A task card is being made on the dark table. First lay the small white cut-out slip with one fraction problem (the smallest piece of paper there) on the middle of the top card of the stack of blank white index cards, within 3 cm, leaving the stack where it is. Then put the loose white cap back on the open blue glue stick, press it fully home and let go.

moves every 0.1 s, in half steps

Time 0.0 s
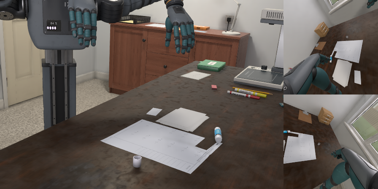C517 R465534496500600500528500404096t515488623i521606624m504606625r487607622l472604602e393477501 L531543535499600500472499596096t515512623i521394624m504394625r487393622l472396602e521499625

R496500501 L498498500
Lm500502500
Li498500500m500519499r500511501l500502501
R498498502 L497500503i496500500m500544485r500542494l502524507
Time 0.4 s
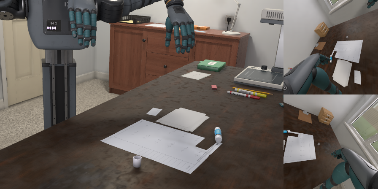C517 R465534495500600500528500404096t515488623i521606624m504606625r487607622l472604602e393477501 L531543535499600501472499596096t515512623i520394624m504405625r487400622l472397603e521499625

Li495500500m502556462r502564467l506554496
Lm502542456r503552448l507562468
Li498500500m502519468r502525456l504539454
Ll502512463
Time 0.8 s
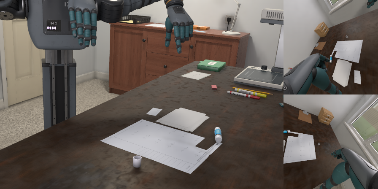C517 R465534496500600500528500404096t515488623i521606624m504606625r487607622l472604602e393477501 L531543535499600500472499596071t515512623i516396624m506456580r490461572l478462570e521499625

Lm500501494r500500495l500499483
Li500501500m500500495r500499495l501499494
R493498495 L494510501500504500500t500494501i499506501
R485494489 L490528500500512500500t500489501i499511501
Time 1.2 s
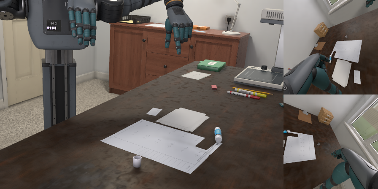C517 R465533495500600500528500404096t515488623i521606624m504606625r487607622l472604602e393477501 L531545535499600501474499597066t515509624i515399625m506457574r490460567l479461560e521499625

R474490475 L486550501500520498500t500488501i500515501
R463484461 L482566500500524498500t500487500i500514500
R450480450 L480574500500528500500t500487500i500513500
R442476441 L480578500500530500500t500487500i500512500
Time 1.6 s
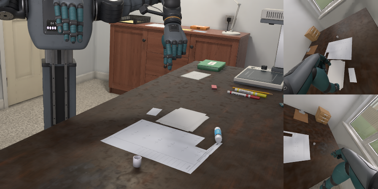C517 R456530485500600500528500404096t515488623i521606624m504606625r487607622l472604602e383478499 L527560535499600501494499600041t515493624i515417625m506457574r490460567l479461560e522501625

R439474436 L480578500500530498500t500487500i500513500
R436472432 L480576500498530498500t500488500i500510500
R435470430 L480576502498528500500t500491500i500505500
R438472434 L480578502500528500500t500499500i500504500r500500499
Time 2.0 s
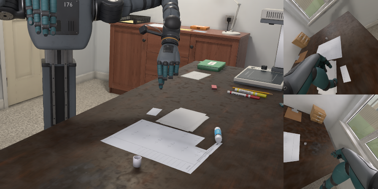C517 R444524471500600500528500404096t515488623i521606624m504606625r487607622l472604602e369482499 L524575535500600500514500599023t515480624i515427625m506457574r490460567l479461560e526504620

R444476441 L482574500500528498500t501487497i502517496m500500498r500500497l500500498
R449478448 L484568500500526498500t500498500i500501500m500500501r500500499l500501500
R461482462 L484556502500522500500t501490498i501508498m500500499r500500499l500500499
R474488475 L488542503500516500500t499504501i498492502m500500501r500500501l500500501
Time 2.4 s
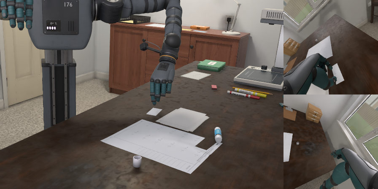C517 R433519459500600500528500404096t515488623i521606624m504606625r487607622l472604602e362485500 L520592535500600500535500594012t516473623i516435624m506457573r490460565l479461559e532508613

R485494487 L492524502500510498500i499495501
L496508501
R496498501 L498500502500500500500
hold
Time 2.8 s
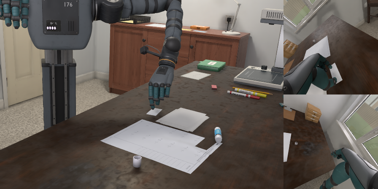C517 R432519457500600500528500404096t515488623i521606624m504606625r487607622l472604602e361485500 L519594535500600500537500593019t515477624i515429625m506457574r490460566l478461559e533510611

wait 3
R497500503 L497496503
hold
hold
R497498503 L498500500
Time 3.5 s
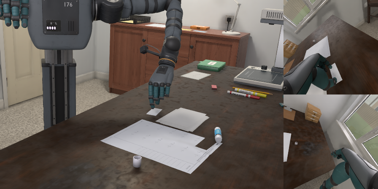C517 R432519458500600500528500404096t515488623i521606624m504606625r487607622l472604602e361485500 L519594535500600500537500593019t515477624i515429625m506457574r490460566l478461559e533509612

hold
L498502500
L498508500
L498516500
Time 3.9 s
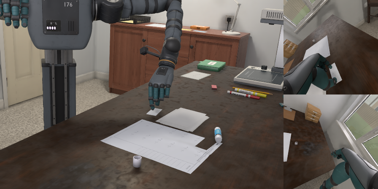C517 R432518458500600500528500404096t515488623i521606624m504606625r487607622l472604602e361485500 L519595535500600500537500593019t515477624i515429625m506457574r490460566l478461559e533510611

L500518500
L500516500
hold
L499504504
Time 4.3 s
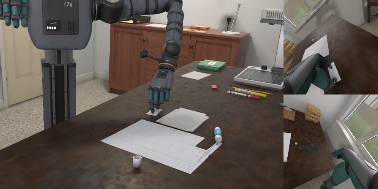C517 R432518458500600500528500404096t515488623i521606624m504606625r487607622l472604602e361485500 L519598534500600500537500593019t515477624i515430625m506457574r490460566l478461559e534511609

hold
Li500499500
L496504501500502500500
L485504497500508500500
L472504494500516500500t501500501i500498501
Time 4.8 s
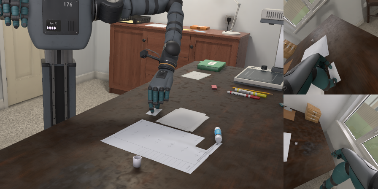C517 R432518458500600500528500404096t515488623i521606624m504606625r487607622l472604602e361485500 L519598534500600500539500592021t514479624i515430625m506457574r490460566l478461559e535511609

L457504489500524500500
L444504486500530500500
L437506483500534500500t503497500
L435506484500536502500t504496500
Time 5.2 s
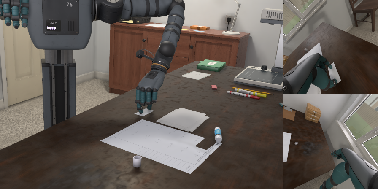C517 R432518458500600500528500404096t515488623i521606624m504606625r487607622l472604602e361485500 L509598531501600500558500582022t513481625i515430626m506457574r490460566l478461559e537515603

L433506484500536502500
L433506484500536500500t503495499
L435506484500536500500t503494499i499497500
L435506484500536502500t502494499
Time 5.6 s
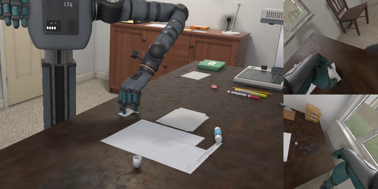C517 R432519458500600500528500404096t515488623i521606624m504606625r487607622l472604602e361485500 L497598527501600500575500566020t516479625i515431625m506457574r490460566l478461559e540521594

L437506483500536500500
L437504483500536500500e504528434
Re501494504 L437504483500536500500i500496500
L437506483500536500500t500498500
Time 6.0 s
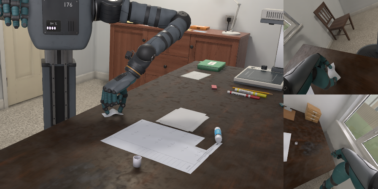C517 R432519458500600500528500404096t515488623i521606624m504606625r487607622l472604602e361485500 L482598522500600500592500540018t517476624i515430625m506457574r490460566l478461559e540527580

L440504487500534500500i500495501
L446504486500530500500t499498500
L452506488500524500500
L459506493500516500500
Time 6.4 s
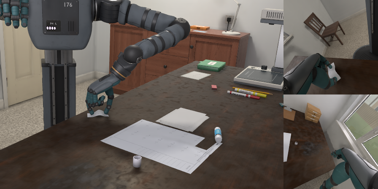C517 R432518458500600500528500404096t515488623i521606624m504606625r487607622l472604602e361484501 L470598519500600500598500519018t516476624i515429625m506457574r490460566l478461559e538532566

L462506496t499499500
L465506498t498499499
L478506501
Li499496500
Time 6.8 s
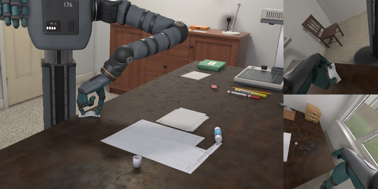C517 R431518458500600500528500404096t515488623i521606624m504606625r487607622l472604602e361484501 L464598517500600500599500516018t515476624i515430625m506457574r490460566l478461559e536534561

Lt500501500
hold
L498504502t501502501i499495501
hold
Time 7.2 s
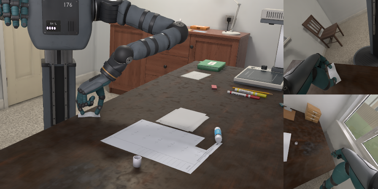C517 R431518458500600500528500404096t515488623i521606624m504606625r487607622l472604602e361484501 L464598517500600500599500516019t514476624i515428625m506457574r490460566l478461559e536534561

Lt501502501
Lt501502501
L498506502t501503501
L492506502i499497501
L486506501500500500500
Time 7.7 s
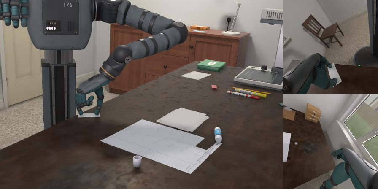C517 R431518458500600500528500404096t515488623i521606624m504606625r487607622l472604602e361484501 L463597517500600500599500516023t515480625i515427626m506457574r490460566l478461559e536534560

L484506502501500504500t501501500
L484506502499500506500i500498500
L484506502499500506500t501495499i500501500
L484504502500500508500t501492499i501503499
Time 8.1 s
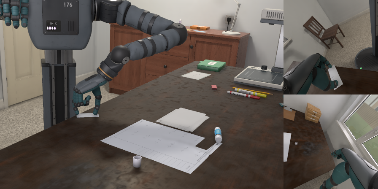C517 R432518458500600500528500404096t515488623i521606624m504606625r487607622l472604602e361484501 L460597517498600500599502516029t515485625i515426626m506457574r490460566l478461559e535535559

L486506501t501490498
L488504503499502504500t501490499
L490502502t501490499i500501500
L494496501
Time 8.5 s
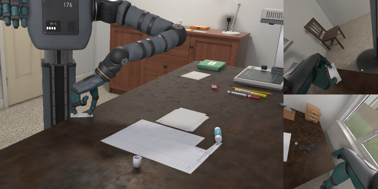C517 R431519458500600500528500404096t515488623i521606624m504606625r487607622l472604602e361484501 L458597516495600500599505515017t516475624i515428625m506457574r490460566l478461559e534536558

L495488503501500494500
L490482502501500485500t499502500
L478486501503500477500t499504501
L466492502506500470500t499504501e463492424
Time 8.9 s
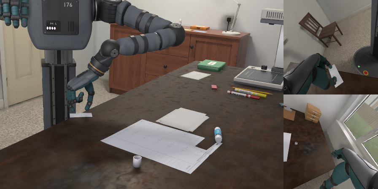C517 R431518458500600500528500404096t515488623i521606624m504606625r487607622l472604602e361484501 L455595517508600502599492515018t516476624i515429626m506457574r490460566l478461559e532535552

L459496501505500466500e450490413
L457498499505498466500
L459502499505498466500
L465504500505500466500
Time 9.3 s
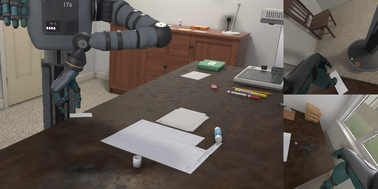C517 R431518458500600500528500404096t515488623i521606624m504606625r487607622l472604602e361484501 L447595516534594506593465514020t515477625i515429626m506457574r490460566l478461559e519533533

L476508501505500466500
L486512501505500466500
L492514502505500466500
L492514502505500466500
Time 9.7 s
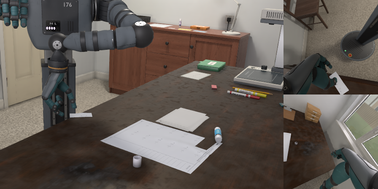C517 R431518458500600500528500404096t515488623i521606624m504606625r487607622l472604602e361484501 L445597516558581510580442513020t515477625i515429626m506457574r490460566l478461559e503532521

L492516502505500466500
L496516501505500466500
L500514502504500470500
L507510505503500475500
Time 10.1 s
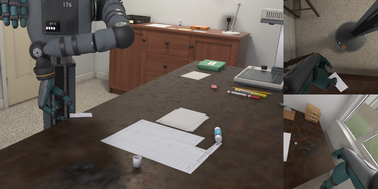C517 R431518458500600500528500404096t515488623i521606624m504606625r487607622l472604602e361484501 L445599516574566512565425510020t515477625i515429626m506457574r490460566l478461559e489533516

L513508505502500481500
L515504505501500487500
L511502504500500492500
hold
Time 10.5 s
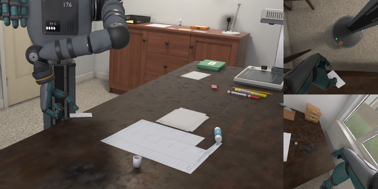C517 R431518458500600500528500404096t515488623i521606624m504606625r487607622l472604602e361484501 L448600517581557513556418509020t515477625i515429626m506457574r490460566l478461559e485533516

hold
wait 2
L503500503
L503502503
hold
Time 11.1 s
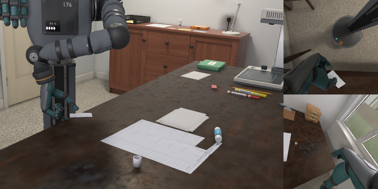C517 R431518458500600500528500404096t515488623i521606624m504606625r487607622l472604602e361484501 L448600517581557513556418509020t515477625i515429626m506457574r490460566l478461559e485533516

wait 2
L502498500t500494500i500505500
hold
Lt500494500i500506500
Lt500495500i500506500
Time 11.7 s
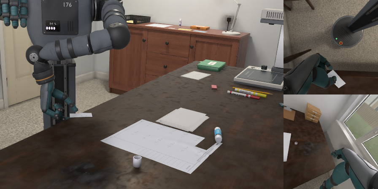C517 R431519458500600500528500404096t515488623i521606624m504606625r487607622l472604602e361484501 L448600516581557513556418509012t515472625i515433626m506457574r490460566l478461559e485533516

Lt500496500i500506500
Lt499496500i500506500
Lt499495500i500506500
Lt500495500i501506500
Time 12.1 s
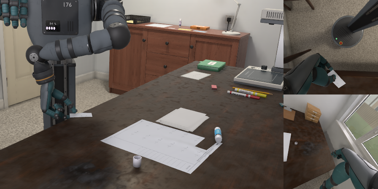C517 R431518458500600500528500404096t515488623i521606624m504606625r487607622l472604602e361484501 L448600516581557513556418509003t515467625i516440626m506457574r490460566l478461559e485533516

Lt500495500i501506500
Lt500495500i501506500
Lt500495500i500506500
Lt500494500i500505499
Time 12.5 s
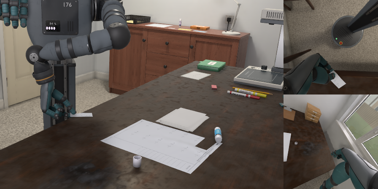C517 R431518458500600500528500404096t515488623i521606624m504606625r487607622l472604602e361484501 L448600516581557513556418509000t515461625i516447626m506457574r490460566l478461559e485533516

Lt500493499i501506498
Lt500493499
Li501504499
Lt501493497i501508497m500500499r500500499l500500499
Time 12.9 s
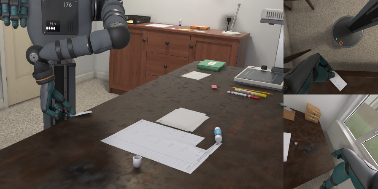C517 R431518458500600500528500404096t515488623i521606624m504606625r487607622l472604602e361484501 L448600516581557513556418509000t515459626i516445626m506457574r490460566l478461559e485533516

Lt501492497i501510497m500500497r500500497l501500497
hold
Lm500500497r500500497
Lm500500497r500500497l500500498
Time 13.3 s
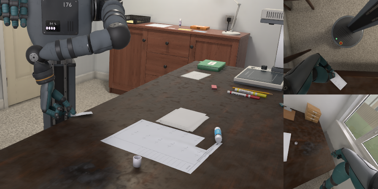C517 R431519458500600500528500404096t515488623i521606624m504606625r487607622l472604602e361484501 L448600516581557513556418509000t515461625i516447626m506457571r490460563l479461556e485533516

Lm500500497
Lm500500497r500499498l500499498
Lm500499498r500499498
Ll500499499
Lr500499499
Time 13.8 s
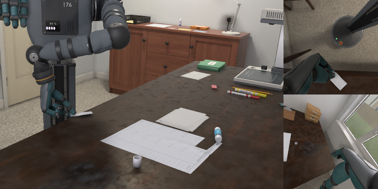C517 R431519458500600500528500404096t515488623i521606624m504606625r487607622l472604602e361484501 L448600516581557513556418509000t515461625i516447626m506456567r490459559l478459554e485533516

hold
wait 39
L500480502
L504462501
L517454502500494502500
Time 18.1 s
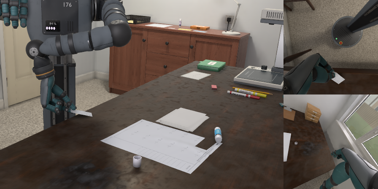C517 R431519458500600500528500404096t515488623i521606624m504606625r487607622l472604602e361484501 L449595516581557513556418510000t515461625i516447626m506456567r490459559l478459554e486531515

L533450503499488504500
L556444502497480505500e569458513
L574442502497474505500
L591460502497474505500
